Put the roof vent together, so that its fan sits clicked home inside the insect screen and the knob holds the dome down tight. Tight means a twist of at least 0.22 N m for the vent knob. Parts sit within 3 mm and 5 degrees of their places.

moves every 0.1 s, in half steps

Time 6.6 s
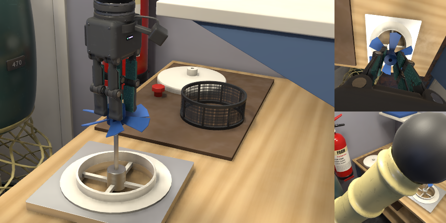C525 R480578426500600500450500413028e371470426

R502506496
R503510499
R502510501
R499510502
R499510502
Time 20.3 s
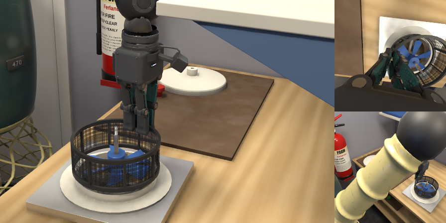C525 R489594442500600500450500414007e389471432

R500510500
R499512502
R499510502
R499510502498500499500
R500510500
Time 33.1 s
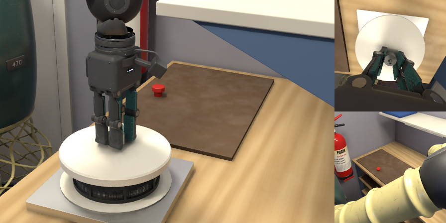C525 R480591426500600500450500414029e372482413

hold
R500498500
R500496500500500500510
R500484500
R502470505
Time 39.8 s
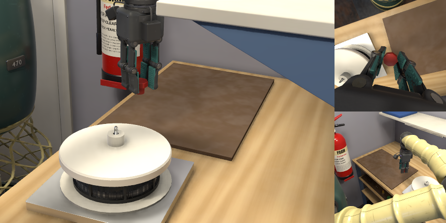C525 R488584471500600501582500557033e392508400

R481466399498438499500e434536456
R481468399497438501500e436534462
R482468397497438501500e443534467
R485468398499442502500e447532471
R486470401499450502500e452528475
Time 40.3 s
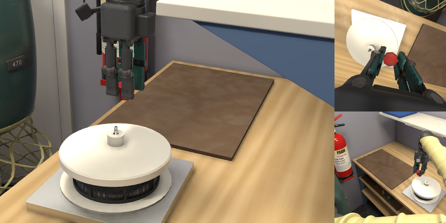C525 R483574440500600501533499594033e375517389

R487478410498460499500e458524481
R488500431498474499500e468524483
R493524453497486501500
R498534475
R501530494
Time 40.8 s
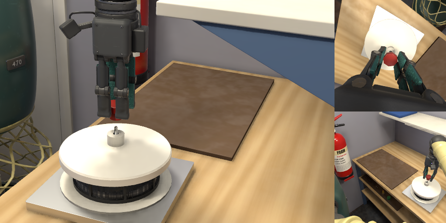C525 R480578425500600500516500599033e368524385

R501516503
hold
hold
R499500502
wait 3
R499500502
R497502501
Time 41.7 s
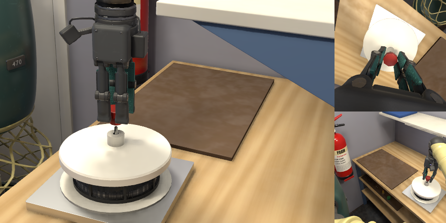C525 R480579426500600499516501599033e368524384

R497506501502500501500
R499510502
R500512500500500500500
R500512500
R499512502
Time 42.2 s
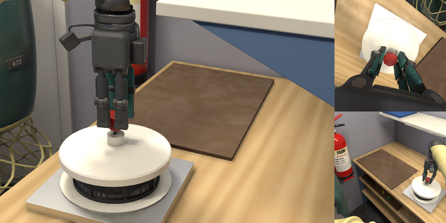C525 R480582426500600500516500599033e367525384

R499512502
R499510502
hold
R499498502
R499500502
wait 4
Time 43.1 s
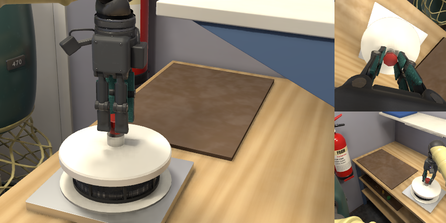C525 R480584426500600500516500599033e367526384

R499498502500534500500
R497498501500572500500
R497498501500590500500e495482506
R497498501500598500500
R497498501500602500500e497480507
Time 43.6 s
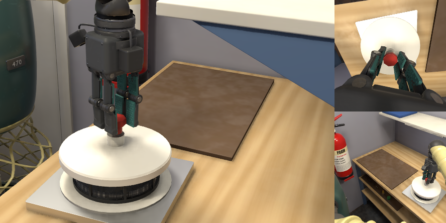C525 R480584426500600500571500570033e367521385

R497498501500604500500
R497498501500606500500e496478509
R497498501500604500500
R497498501500602500500e495476511
R497498501500604500500
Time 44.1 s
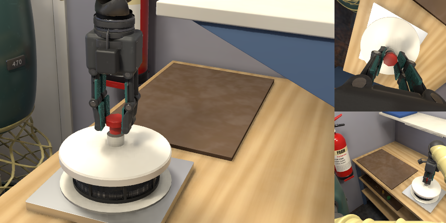C525 R480584426500600500596500472033e366515388

R497498501500604500500e497474512
R497498501500604500500
R499498502500604500500e499470517
R499498502500604500500
R499498502500606500500e500466520
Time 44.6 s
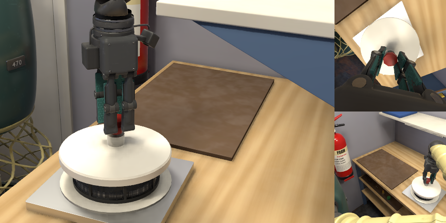C525 R480584426501600500529500404033e365507392

R497498501499608502500
R499498502499608502500e502462523
R499498502499608502500
R499498502500608500500e503462526
R499498502500608500500
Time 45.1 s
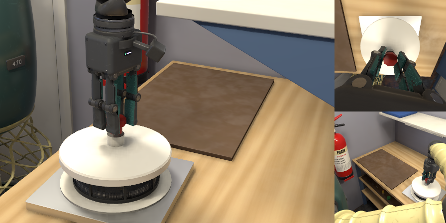C525 R480584426501600500433500425033e366497399

R499498502500606500500e506456534
R499498502500606500500
R499498502500610500500e509454542
R499498502500612500500
R499498502500612500500e514448551
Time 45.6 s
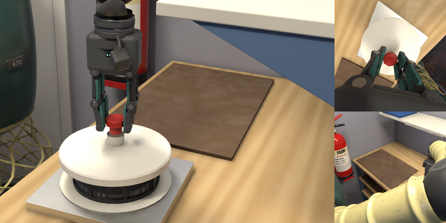C525 R480584426500600500402500520033e368484410

R500498500499616502500
R500498500500606500500e518450557
R500498500500586500515
R500498500499554502500
R500498500499522502500
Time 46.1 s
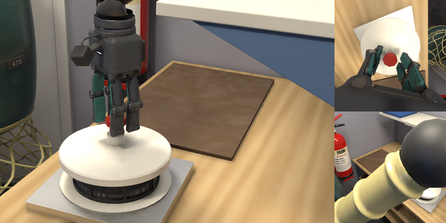C525 R480584426500600500443500582048e373472423

hold
hold
R500498500500478500500e493514481
R499498502500444500500
R498500499500416500505e482542448
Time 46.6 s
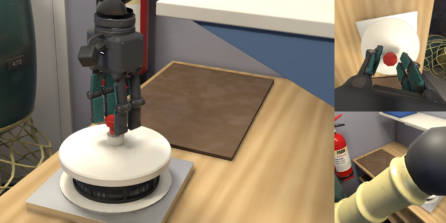C525 R480583426500600500422500563048e371475420

R500502500500394500500e480554438
R500500500500388500500e483556441
R499500502500388500497
R499500502500388500500e489552453
R500500500500390500500
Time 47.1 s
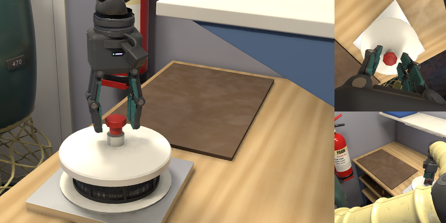C525 R480583426500600500407500463050e367489405

R500500500500390500500e494550460
R501500503500390500500
R502500501500394500500e497544468
R500500500500394500500
R500502500500394500500e498540475
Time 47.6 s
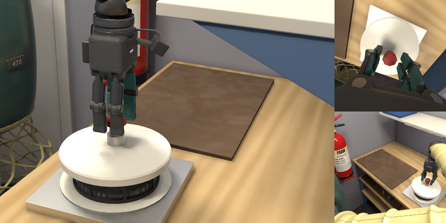C525 R480583425500600500484500401050e366501396

R499502502500394500500
R499500502500394500500e501538478
R501500503500394500500
R500500500500394500500e502534481
R500500500500396500500
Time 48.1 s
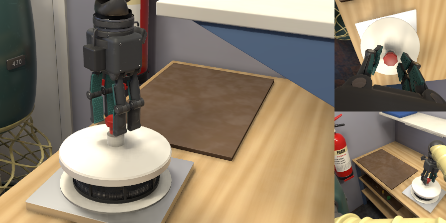C525 R480583426500600500575500434050e366511390

R500500500500396500500e502530486
R501500503500398500500
R501500503500398500500e503528488
R502498501500398500500
R500500500500398500500e503526488
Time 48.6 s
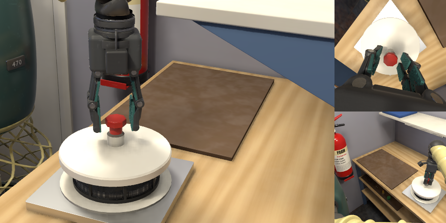C525 R480583426500600500597500525050e366518387

R499500502500398500500
R499502502500398500500e501524489
R500500500500400500500
R500500500500404500500e502522492
R501500503500416500500
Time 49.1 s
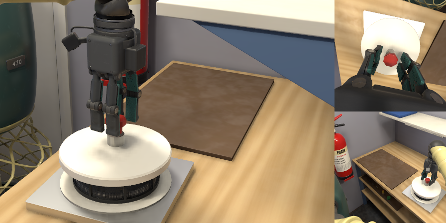C525 R480584426500600500537500593050e367524384

R501500503500440500460
R502498501500472500460
R500498500500494500460
R500500500500500500490
R500500500500500500490
R500500500500500500490
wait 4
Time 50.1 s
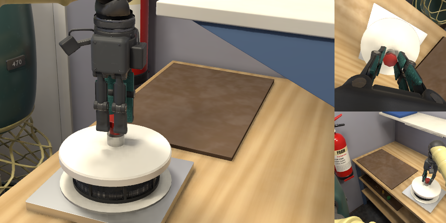C525 R480584426500600500518500598033e367525384

R500500500500536500500e500498500
R500500500500572500500
R500500500500590500500e497486505
R500500500500598500500
R500500500500602500500
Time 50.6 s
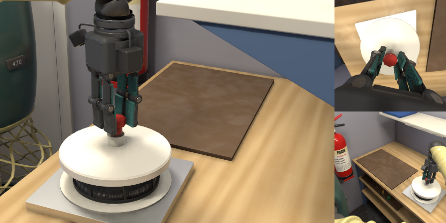C525 R480584426500600500579500561033e367522385

R500500500500604500500e498478510
R500500500500602500500
R500500500500602500500e498478510
R498500499500602500500
R498500499500602500500e499474513
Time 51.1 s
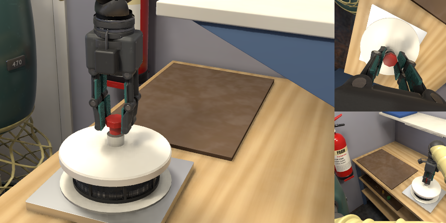C525 R480584426500600501595500469033e366515388

R500500500499602502500
R500500500499602502500e500472513
R498500499499602502500
R498500499499604502500e501470516
R497500501499606502500
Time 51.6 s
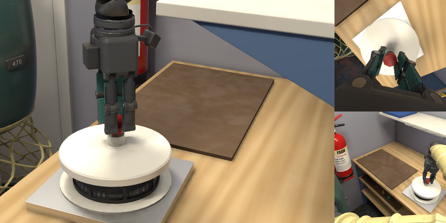C525 R480584426501600500527500404033e366508392

R497500501499608502500e502464521
R497500501499606502500
R497500501502606501500e502462525
R497500501500608500500e503464526
R497500501502608501500
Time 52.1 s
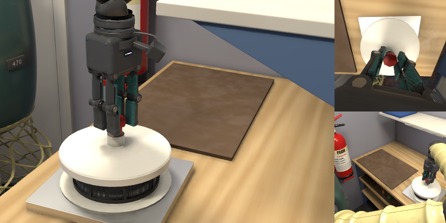C525 R480584426501600500432500427033e366498398

R497500501502608501500e505458533
R497500501499606502500e506456534
R497500501500608500500
R499500502500612500500e509448546
R499500502499614502500
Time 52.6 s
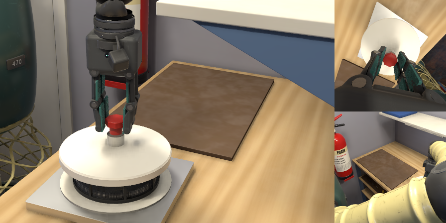C525 R480584426500600500402500522033e368485409

R499500502500614500500e516446556
R499500502499604502500
R497500501499586502515e517460550
R497500501499556502500
R499498502500522500500
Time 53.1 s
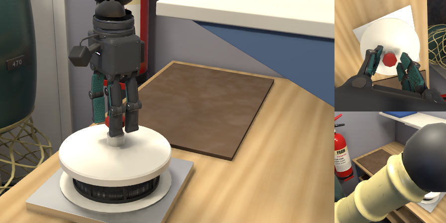C525 R480584426500600500445500583048e372473422

hold
hold
R500500500499478502500
R500500500499444502500e492528465
R500500500500414500505
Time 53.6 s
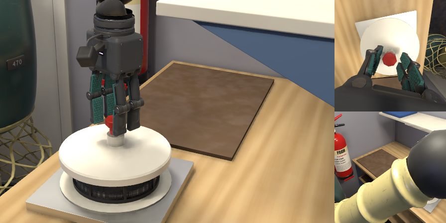C525 R480584426500600500424500565048e371476419

R503500499500394500500e483552441
R504500502500388500500
R502500501500388500497e488556446
R499500502500390500500
R497500501502392501500e491550458
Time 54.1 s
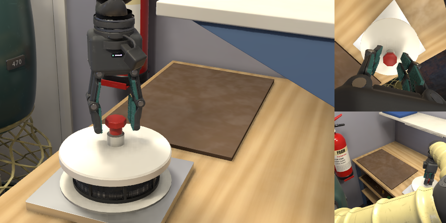C525 R480584426500600500403500476050e367489405

R499500502502394501500
R502502501500392500500e496546465
R500500500500394500500
R500500500500394500500e497542472
R500500500500394500500
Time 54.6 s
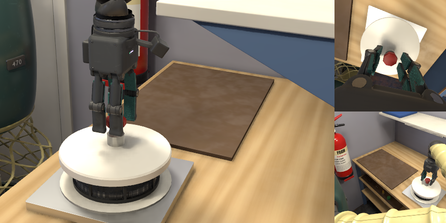C525 R480584426500600500480500402050e366502396

R500502500500394500500e499538478
R501500503500394500500
R501500503500394500500e500534480
R500500500500394500500
R500500500500396500500e499532482
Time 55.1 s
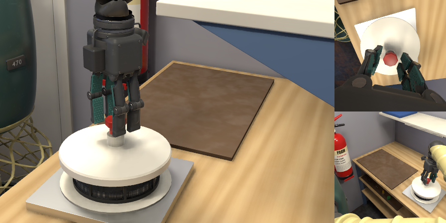C525 R480584426500600500573500431050e366511390

R501500503500398500500
R501500503500400500500e501528487
R500500500500398500500
R500500500500398500500e501528487
R500500500500400500500
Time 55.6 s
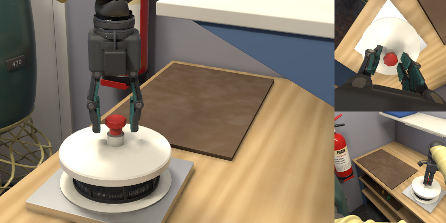C525 R480584426500600500598500521050e366518387

R499500502500398500500
R499500502500398500500e502524490
R499498502500398500500
R500500500500404500500e502524490
R502500501500416500500
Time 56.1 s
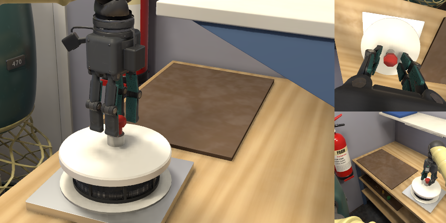C525 R480584426500600500541500591050e367525384

R502500501500438500460
R501500503500468500460
R499500502500490500460
R500500500500500500490
R500500500500502500490
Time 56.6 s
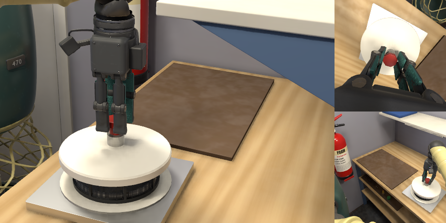C525 R480584426500600500520500598033e367526384

R500500500500500500490
R500500500500500500500
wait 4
R500500500500536500500e499498502
R500500500500572500500
R500498500500590500500e497484505
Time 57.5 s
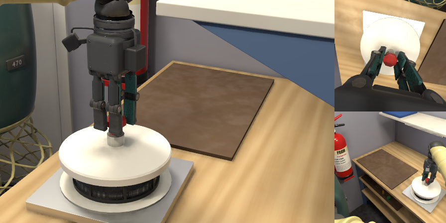C525 R480584426500600500553500585033e367525384

R500498500500598500500
R500498500500602500500e496476509
R500500500500604500500
R498500499500604500500e496478509
R498500499500602500500
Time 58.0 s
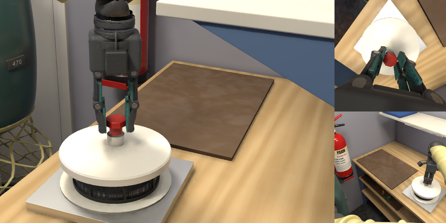C525 R480584426500600500600500505033e366518387

R498500499500602500500e498478510
R498500499500602500500
R498498499500604500500e499474513
R498498499500604500500
R498498499500604500500e498472514
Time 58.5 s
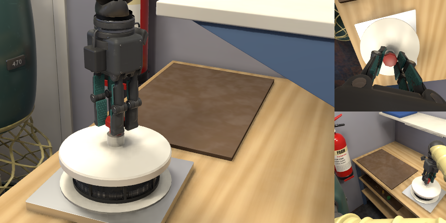C525 R480584426501600500560500420033e366511390

R497500501499604502500
R497500501499606502500e501468518
R497500501499606502500
R497500501499608502500e501464522
R497500501501606503500
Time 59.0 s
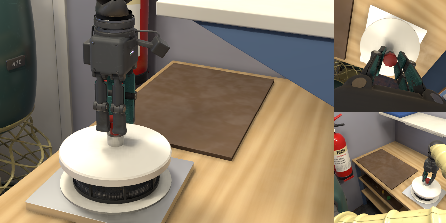C525 R480584426501600500464500407033e366503395

R497500501502606501500e503460526
R497500501500608500500e503460528
R497500503500608500500
R497500503500608500500e506456536
R498500504500610500500
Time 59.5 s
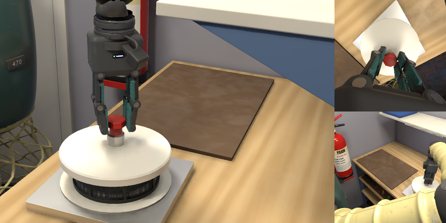C525 R480584426500600500402500481033e367491403

R498500504502610501500e509452542
R499500502500612500500e509452546
R499500502500612500500
R499500502500602500500e517450554
R499500502499586502500
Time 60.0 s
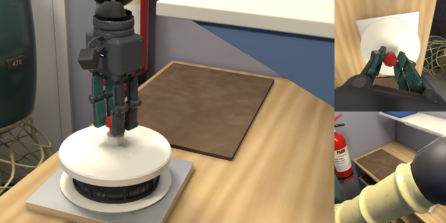C525 R480584426501600500426500568033e370478417

R499500502499560502515e513470535
R499500502499526502500
hold
hold
R502498501500480500500
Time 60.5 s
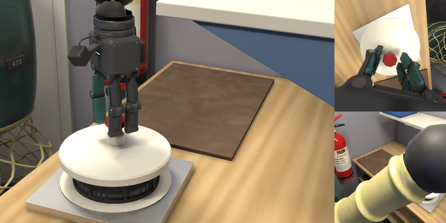C525 R480584426500600500447500585048e372474421

R500498500500448500500
R500500500500418500500e484540453
R500500500500400500505e485554442
R500500500500392500500
R499500502500390500500e488552450
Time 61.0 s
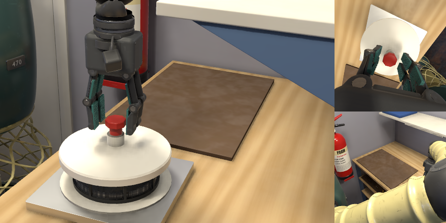C525 R480584426500600500401500513053e368484410

R501500503500388500497
R502502501500392500500e493550459
R500500500500394500500
R500500500500394500500e495546467
R500500500500394500500
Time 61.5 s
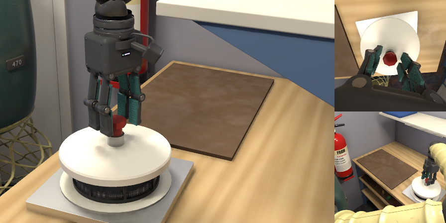C525 R480584426501600500430500428050e366497399

R499500502500394500500e497540472
R499500502500394500500
R499500502500394500500e502538477
R502500501499394502500
R502500501500396500500e502534481
